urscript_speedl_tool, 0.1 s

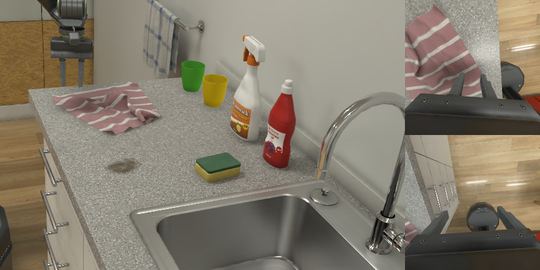R -510 592 1257, 0 100 0, -91 0 -41, 110. L -304 649 1512, 0 100 -9, -99 -1 -17, 35. Camera 1643, 4 46 89, 100 -9 0

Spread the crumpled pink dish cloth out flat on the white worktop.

speedl(in_tool([0.000, 0.000, 0.000, 0.00, 0.00, 0.00]), a=5) # right
rq_move(0) # right
speedl(in_tool([0.171, -0.135, -0.044, 0.06, 0.02, -0.70]), a=5) # left
rq_move(171) # left
